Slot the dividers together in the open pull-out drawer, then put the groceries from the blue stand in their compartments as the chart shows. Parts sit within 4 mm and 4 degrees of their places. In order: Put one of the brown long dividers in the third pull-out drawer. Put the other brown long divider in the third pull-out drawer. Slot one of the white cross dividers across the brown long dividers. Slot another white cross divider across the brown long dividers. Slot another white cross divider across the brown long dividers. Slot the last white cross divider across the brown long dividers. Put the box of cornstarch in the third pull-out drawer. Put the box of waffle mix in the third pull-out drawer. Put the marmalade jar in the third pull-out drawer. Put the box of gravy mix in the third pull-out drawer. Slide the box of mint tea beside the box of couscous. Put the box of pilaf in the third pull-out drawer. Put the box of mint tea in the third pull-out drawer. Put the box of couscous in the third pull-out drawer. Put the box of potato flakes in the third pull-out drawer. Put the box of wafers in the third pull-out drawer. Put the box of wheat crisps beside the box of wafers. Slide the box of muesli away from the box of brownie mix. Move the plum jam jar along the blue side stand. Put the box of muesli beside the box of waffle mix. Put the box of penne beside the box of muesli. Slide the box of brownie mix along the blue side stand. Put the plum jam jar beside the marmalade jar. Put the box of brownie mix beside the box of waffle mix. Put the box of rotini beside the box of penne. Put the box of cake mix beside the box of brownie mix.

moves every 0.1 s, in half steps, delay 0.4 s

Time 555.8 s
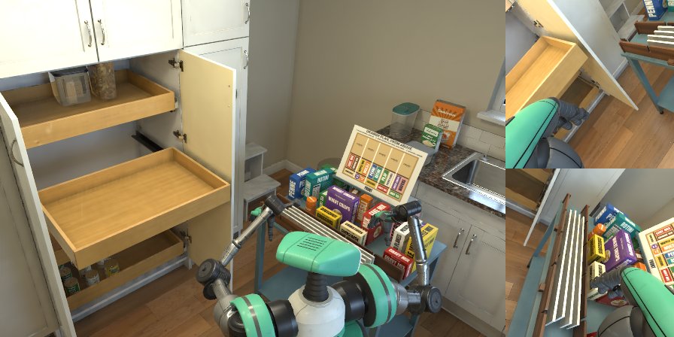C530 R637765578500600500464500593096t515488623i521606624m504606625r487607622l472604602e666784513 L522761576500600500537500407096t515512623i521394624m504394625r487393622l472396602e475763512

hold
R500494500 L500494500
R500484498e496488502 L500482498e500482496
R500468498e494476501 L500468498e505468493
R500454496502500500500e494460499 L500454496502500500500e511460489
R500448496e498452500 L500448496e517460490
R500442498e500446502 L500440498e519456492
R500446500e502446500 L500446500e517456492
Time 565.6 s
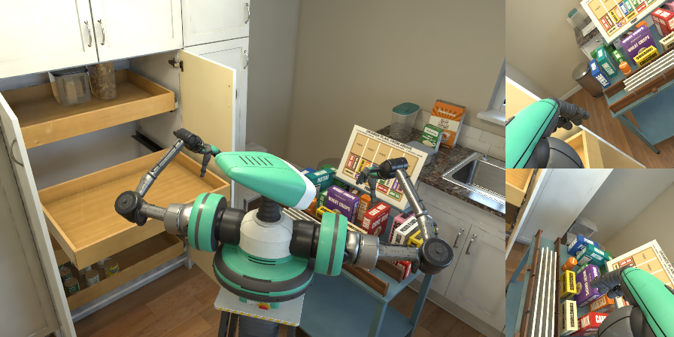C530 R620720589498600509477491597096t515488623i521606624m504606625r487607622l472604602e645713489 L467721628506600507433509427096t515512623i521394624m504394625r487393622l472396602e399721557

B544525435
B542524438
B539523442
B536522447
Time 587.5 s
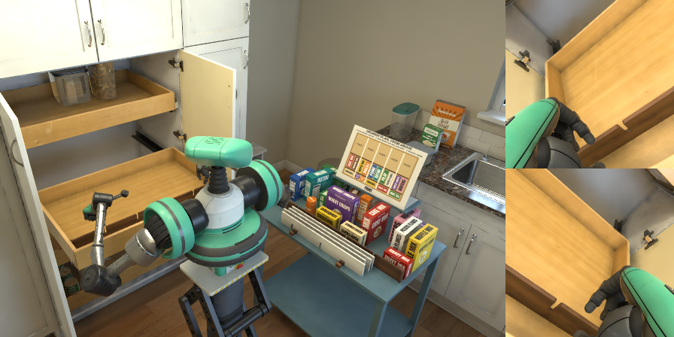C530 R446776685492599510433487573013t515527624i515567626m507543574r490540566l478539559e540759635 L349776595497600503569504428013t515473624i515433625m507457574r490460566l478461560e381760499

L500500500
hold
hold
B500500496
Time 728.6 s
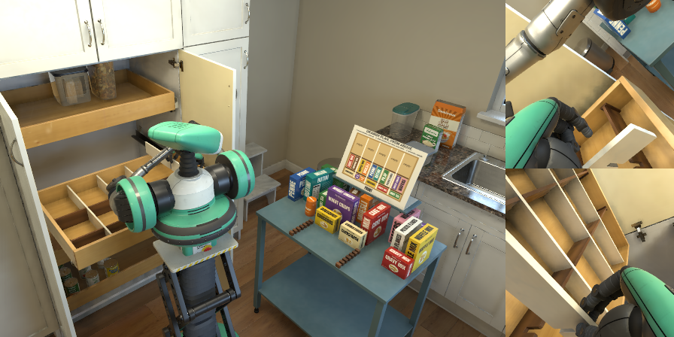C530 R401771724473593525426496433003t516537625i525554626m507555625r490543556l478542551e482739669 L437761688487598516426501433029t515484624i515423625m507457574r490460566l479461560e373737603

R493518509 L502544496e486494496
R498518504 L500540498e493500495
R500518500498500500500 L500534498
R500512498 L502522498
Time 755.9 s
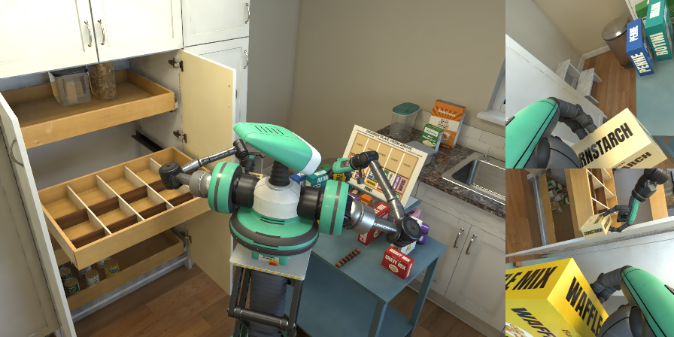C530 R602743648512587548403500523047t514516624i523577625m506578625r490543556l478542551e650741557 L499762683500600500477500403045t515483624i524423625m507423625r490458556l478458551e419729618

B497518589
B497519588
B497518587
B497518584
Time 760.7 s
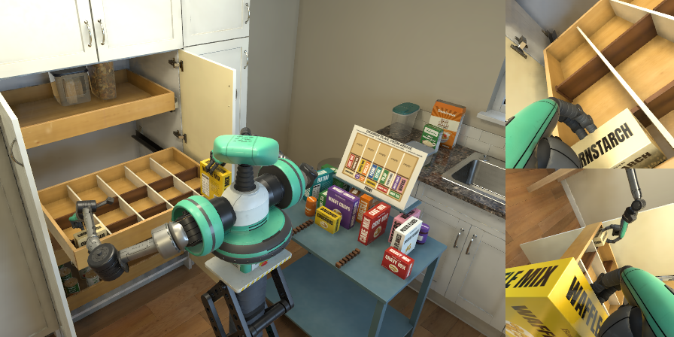C530 R464743658466587536428500431047t515516624i523577626m506577625r490543556l478542551e567741649 L336785590501600501567500426045t516483624i524424625m507423625r490458556l478458551e391737496

hold
L500502498t504466490i498517496m499517494r500499500
L500500498t501488498i499506499m500506498
Lt500501500i500499500m500499500r500501500
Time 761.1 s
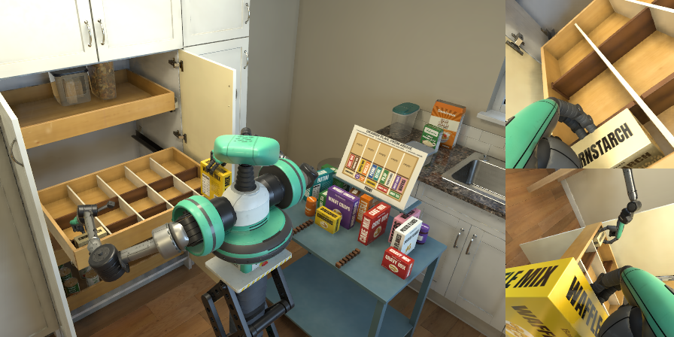C530 R465743658466587536428500431047t515516624i523577626m506577625r490543556l478542551e567741649 L336788591501600501567500426045t515483624i524424625m506424625r490458556l478458551e392737497

Lt500501500i500499500m500499500r500501500
Lt500501500i500498500m500499500
Lt500501500i500498500m500498500
Lt500505499i500495500m500495500r500500501l500501501
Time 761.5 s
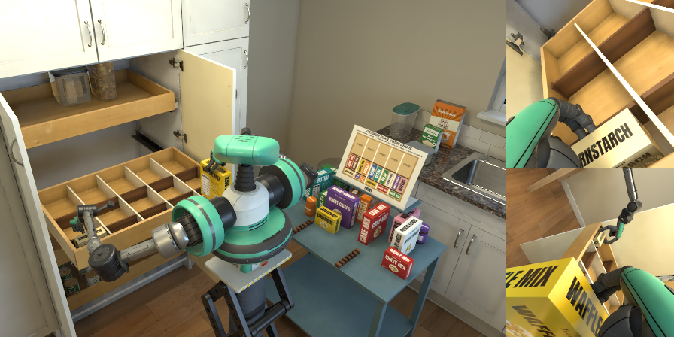C530 R465743658466587536428500431047t515516624i523577626m506577625r490543556l478542551e567741649 L336788591501600501567500426047t516484624i524423625m507423625r490457556l478458551e391737497

R498496498500502500500 L500494498t500507500i500494500m500493500r500502503
R485494492500508500500 L500476498t499506500i500496500m500496500r500501506l500501504
R468494484500516500500 L504454498i499500500m500501500r500501504l501501503
R450492476500524498500 L514438500500506502500t499501500i499502500l501501506
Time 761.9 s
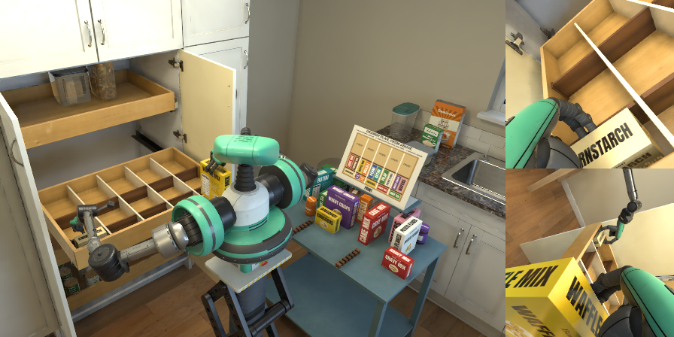C530 R465743658466587536428500431047t515516624i523577626m506577625r490543556l478542551e567741649 L336788591501600501567500426051t516486624i524420625m507420625r490458556l478458551e391737497

R441492471498528498500 L528436499500516504500t500498500r500499504
R437490468500530498500 L546448499500526504500t500497500i500501500r500500504l501501504
R439490471500528500500 L559466499500534504500r500499503l500500502
R450490476500522500500 L567476498499538506500r500500502
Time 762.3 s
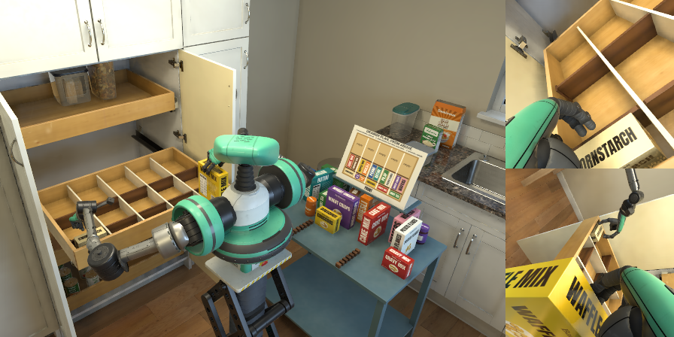C530 R460743656469587538423500436047t515516624i523577626m506577625r490543556l478542551e564741651 L336782591501600501567500426061t515492624i524416625m507416625r490460561l478460554e391736496

R466492484500516500500 L569478498499540506500
R483494490500510500500 L569476498499540506500
L569476498499538506500l501500500
R502496498 L568476500499538506500
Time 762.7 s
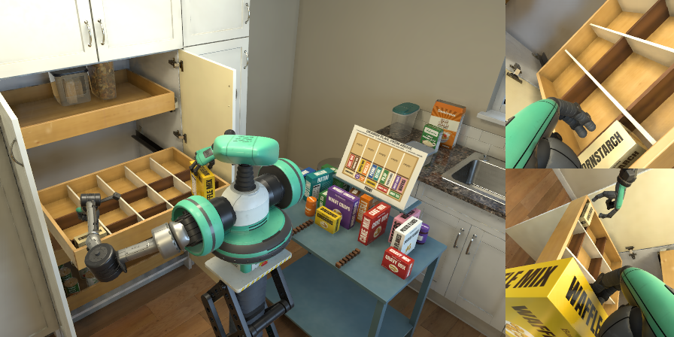C530 R448742651479588543412502453047t515516624i523577626m506577625r490543556l478542551e549742654 L346773590498600501551502414057t515490624i523417625m507418625r490459565l478461559e391732491

L568476500500538504500
L567478498500538504500
L567478498499538506500
Rt502543485 L567478498499540506500
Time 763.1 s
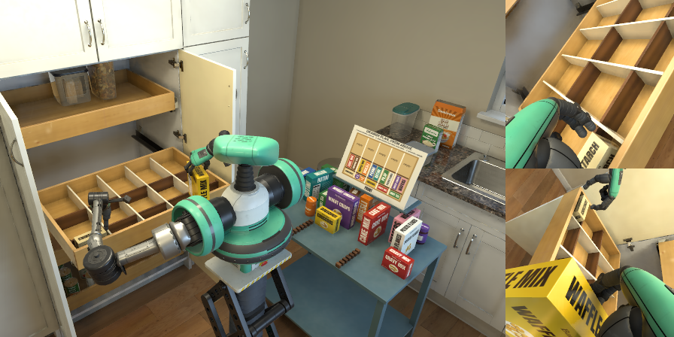C530 R445741649482588544409502458047t515516624i523577626m506577625r490543556l478542551e542743655 L359768590492600502526504403057t515489624i524417625m507418625r490460566l479461559e392729485

L567478498499540506500
L567478498500538504500
L567476498500538504500
L567476498499538506500
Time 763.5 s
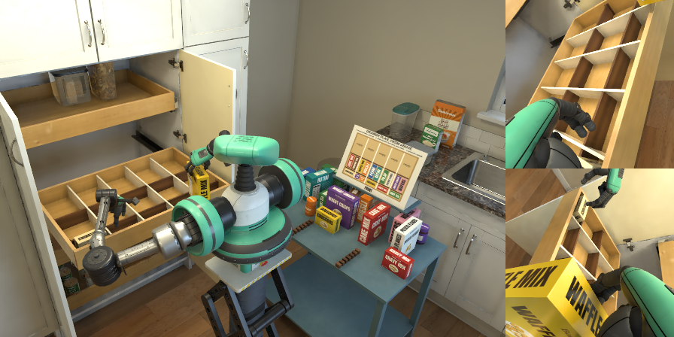C530 R445741649481588544409502458047t515516624i523577626m506577625r490543556l478542551e542743655 L373763589488599504499504400057t515489624i524417625m507418625r490460566l479461559e393727482

L567478498499538506500
L567478498499538506500
L563478499499536506500
L551482498500528504500
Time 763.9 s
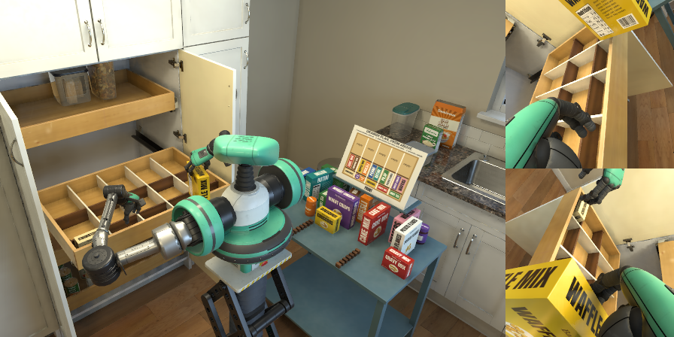C530 R445741649481588544409502458047t514516624i523577626m506578625r490543556l478542551e542743655 L388758589485599508468503405057t515489624i524417625m507418625r490460566l479461559e394725481

L538486498500522502500
L520492498
hold
hold
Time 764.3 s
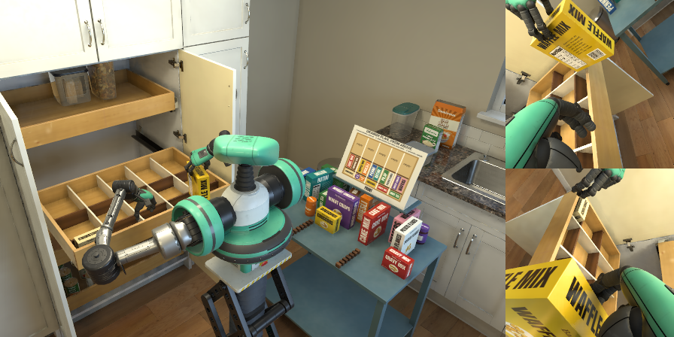C530 R445741649481588544409502458047t514516624i523577626m506578625r490543556l478542551e542743655 L399754589483598511447500415057t515489624i524417625m507418625r490460566l479461559e393725482

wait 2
B502500505
B508502517
B516504535
B523507551
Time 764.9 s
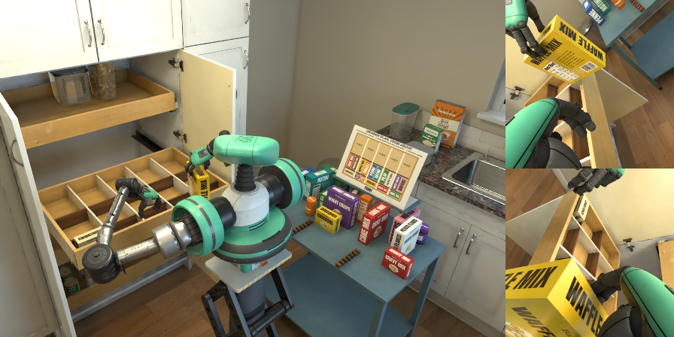C530 R445741649481588544409502458047t514516624i523577626m506578625r490543556l478542551e542743655 L403753588483598512441500419057t515489624i524417625m507418625r490460566l479461559e392726483

B528508562
B531509567
B530509566
B526508559
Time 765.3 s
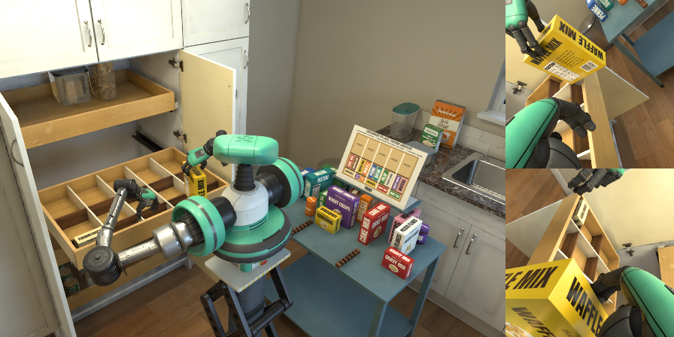C530 R439741648479588543411501454047t514516624i523577626m506578625r490543556l478542551e534743659 L400753585482598512446500416057t515489624i524417625m507418625r490460566l479461559e393726480

B520505545
B512503528
hold
hold
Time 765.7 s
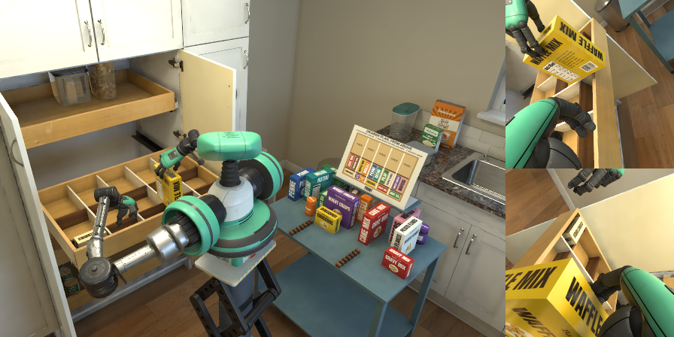C530 R408742641472588538421502438047t514516624i523577626m506578625r490543556l478542551e503743669 L382754572481598508462500408057t515489624i524417625m507418625r490460566l479461559e396726467

hold
hold
hold
hold
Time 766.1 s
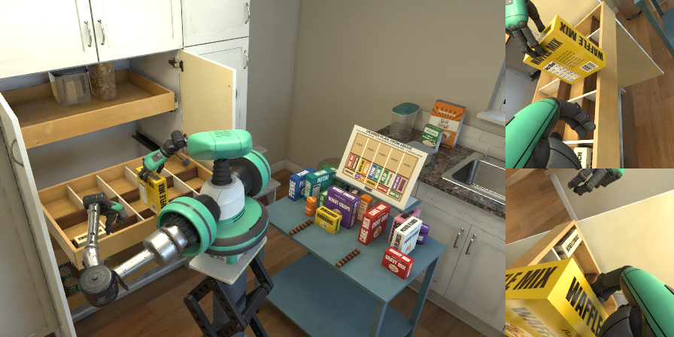C530 R395741635469588536427502432047t514516624i523577626m506578625r490543556l478542551e487743671 L375754564481598506470500405057t515489624i524417625m507418625r490460566l479461559e399726461

hold
Rt504543484m500477492
hold
hold
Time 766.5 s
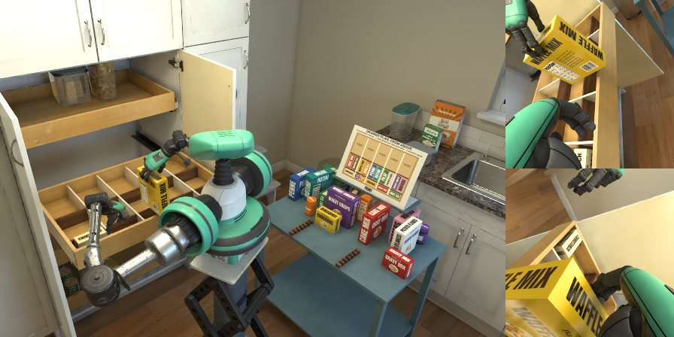C530 R396741635469588536427502432047t514516624i523577626m506578625r490543556l478542551e487743671 L376753564480598506470500405057t515489624i524417625m507418625r490460566l479461559e399726461

R472498499
R438502499
R408504497498500500500
R394504498498502502500
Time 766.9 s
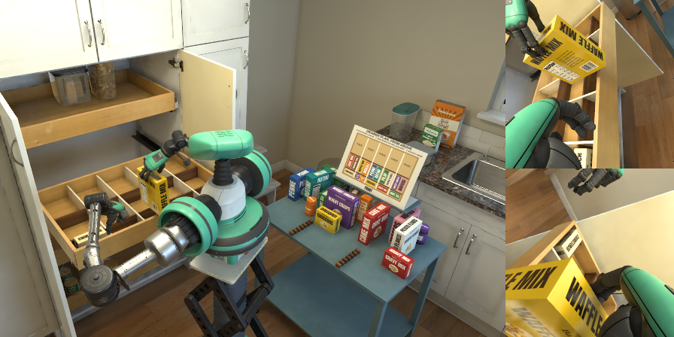C530 R396741635469588536427502432047t514516624i524577626m507578625r490543556l478542551e487743671 L376753564480598506470500405057t515489624i524417625m507418625r490460566l479461559e399726461

R388502497
R390502497
R390502497500500504500
R390504497
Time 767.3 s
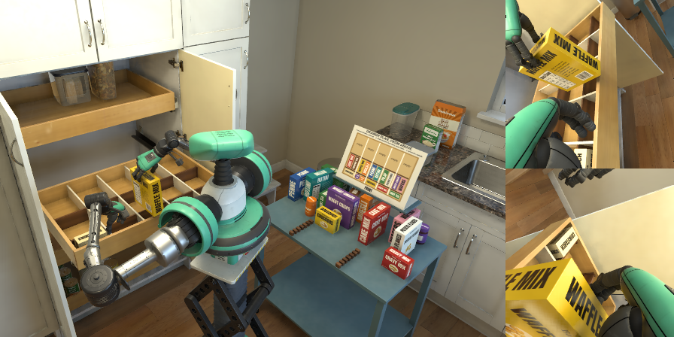C530 R386742636469588536427502432047t514516624i524577626m507578625r490543556l478542551e478743668 L376753564480598506470500405057t515489624i524417625m507418625r490460566l479461559e399726461

R390504497498502504500t505543484
R394502498
R414502496
R438500497
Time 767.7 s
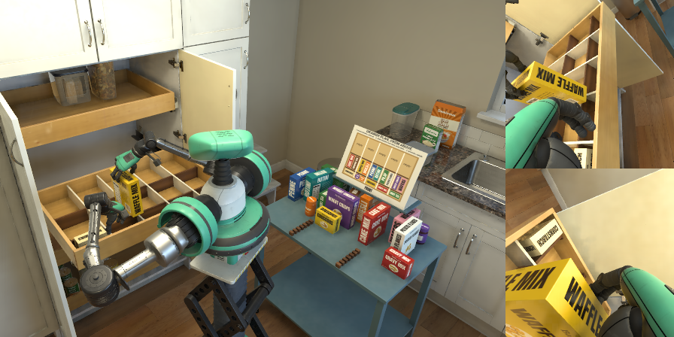C530 R362744636469588535426501432047t514516624i524577626m507578625r490543556l478542551e462739660 L376753564480598506470500405057t515489624i524417625m507418625r490460566l479461559e399726461

R468496498
R490494499
hold
hold
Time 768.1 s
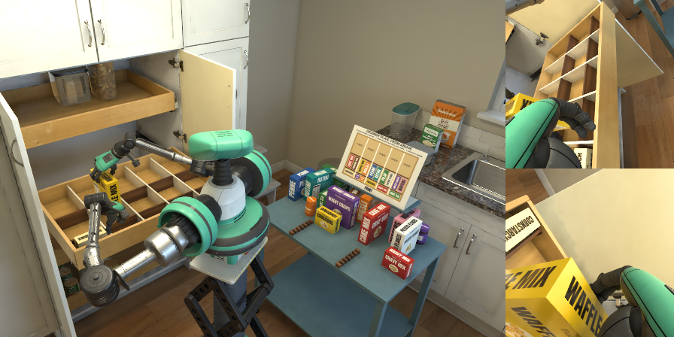C530 R341746636469588535426500433047t515516624i524577626m507578625r490543556l478542551e448733650 L375753564480598506470500405057t515489624i524417625m507418625r490460566l479461559e399726461

R500522502
R498550504500498500500
R500572504
R500572502
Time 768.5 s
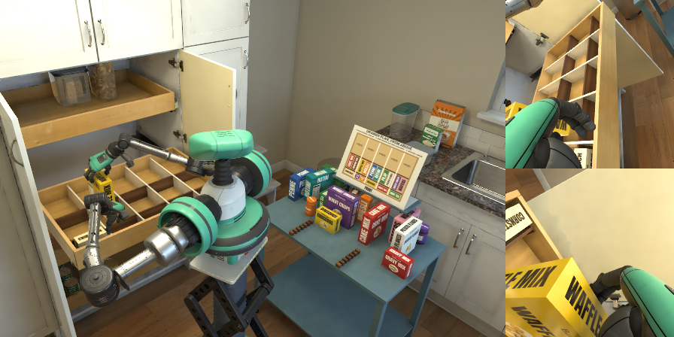C530 R337746636468588535426500433047t515516624i524577626m507578625r490543556l478542551e446731647 L376753564480598506470500405057t515489624i524417625m507418625r490460566l479461559e399726461

R500568500
R500562500
R502550498
R502536498
